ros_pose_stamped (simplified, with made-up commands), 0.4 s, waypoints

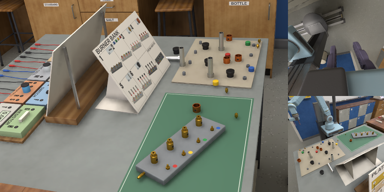R 119 -428 233, 0 0 -100, -7 -100 0, 40. Base. Camera 261 1320 860, 31 -80 -52, -95 -30 -11
pose: {position: {x: 0.1191, y: -0.4285, z: 0.2326}, orientation: {x: -0.999, y: 0.037, z: 0.000, w: 0.000}}
gripper: {position: 0.0400}
base: {forward: 0.0000, left: 0.0000, turn_left: 0.000}

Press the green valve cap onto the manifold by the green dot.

pose: {position: {x: 0.2672, y: -0.4699, z: 0.1877}, orientation: {x: -0.991, y: 0.130, z: 0.000, w: 0.001}}
